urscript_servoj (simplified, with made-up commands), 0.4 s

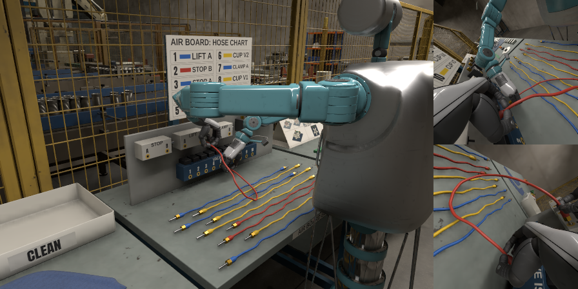R joints 77 5 -97 58 98 -38 -50, 540 66 48, 23 0 -97, 0 100 0, 0, tips 18 36 107, 19 54 108, 6 44 74. L joints 94 38 -99 71 126 -63 -68, 538 173 178, 2 0 -100, 1 100 0, 0, tips 18 -36 107, 19 -54 108, 6 -44 74. Torso joints 379. Base. Camera -265 934 541, 68 -67 -30, -70 -71 0
right: servoj([1.3431, 0.0917, -1.6950, 1.0079, 1.7141, -0.6562, -0.8778])
right: rq_move(255)
right: set_thumb([0.018, 0.036, 0.107])
right: set_index([0.019, 0.054, 0.108])
right: set_middle([0.006, 0.044, 0.074])
left: servoj([1.6396, 0.6589, -1.7206, 1.2371, 2.2072, -1.1043, -1.1936])
left: rq_move(255)
left: set_thumb([0.018, -0.036, 0.107])
left: set_index([0.019, -0.054, 0.108])
left: set_middle([0.006, -0.044, 0.074])
set_torso([0.379])
set_base([0.000, 0.000, 0.0000])

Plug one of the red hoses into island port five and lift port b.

right: servoj([1.3403, 0.0830, -1.6863, 0.9862, 1.7225, -0.6645, -0.8966])
right: set_thumb([0.020, 0.052, 0.098])
right: set_index([0.022, 0.039, 0.099])
right: set_middle([0.006, 0.044, 0.071])
left: servoj([1.6364, 0.6522, -1.7181, 1.2206, 2.2092, -1.1104, -1.2021])
left: set_thumb([0.020, -0.052, 0.098])
left: set_index([0.022, -0.038, 0.099])
left: set_middle([0.006, -0.044, 0.071])
set_base([0.000, 0.000, -0.0001])
